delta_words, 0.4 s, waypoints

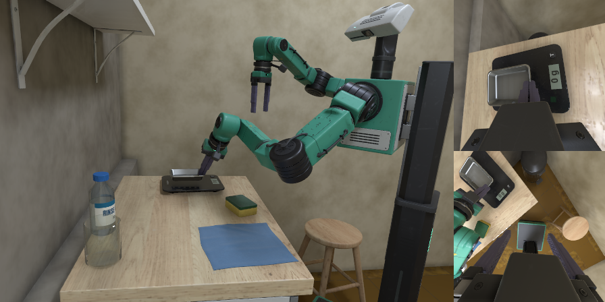R 130 105 1193, 0 100 0, 59 0 80, 80. L -73 336 1095, -35 85 40, 93 29 21, 1. Camera 398, 1 22 97, 100 -5 0

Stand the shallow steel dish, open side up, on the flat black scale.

R near 1 tipaway 0 L down 6 away 16 tipaway 0 close 1
